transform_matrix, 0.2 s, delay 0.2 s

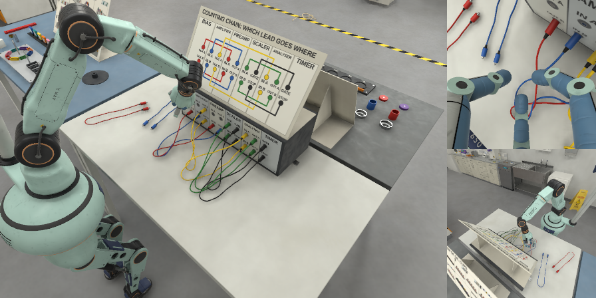R 465 -74 157, 11 50 -86, 4 -87 -50, 30, tips 0 -23 147, 20 11 146, -20 12 147. Base. Camera -142 -852 925, 52 46 -72, 66 -75 0
matrix: 0.994 0.037 0.107 0.465 -0.022 -0.866 0.499 -0.074 0.111 -0.498 -0.860 0.157; gripper: 0.030; thumb: 0.000 -0.023 0.147; index: 0.020 0.011 0.146; middle: -0.020 0.012 0.147
base: 0.000 0.000 0.000

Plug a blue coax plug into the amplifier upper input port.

matrix: 0.882 0.443 -0.162 0.454 0.470 -0.795 0.384 -0.015 0.042 -0.414 -0.909 0.152; index: 0.019 0.011 0.146
